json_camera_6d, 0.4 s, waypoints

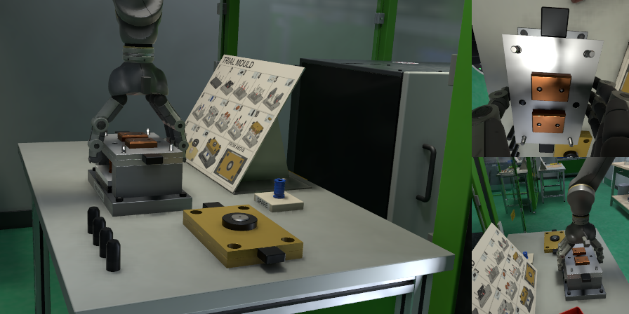R -196 -13 1140, -5 97 22, 91 -5 41, 141, tips 0 -83 176, 30 81 178, 0 81 178, -30 81 178. Camera 340, 5 -97 -22
{"arm": {"position": [-0.196, -0.013, 1.140], "rotation": [-0.409, -0.220, 0.885, 0.911, -0.047, 0.410], "gripper": 0.141, "thumb": [0.000, -0.083, 0.176], "index": [0.030, 0.081, 0.178], "middle": [0.000, 0.081, 0.178], "ring": [-0.030, 0.081, 0.178]}}

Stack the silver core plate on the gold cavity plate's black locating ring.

{"arm": {"position": [-0.196, -0.013, 1.140], "rotation": [-0.410, -0.220, 0.885, 0.911, -0.048, 0.410], "gripper": 0.116, "thumb": [0.000, -0.070, 0.176], "index": [0.030, 0.069, 0.178], "middle": [0.000, 0.068, 0.179], "ring": [-0.030, 0.068, 0.178]}}
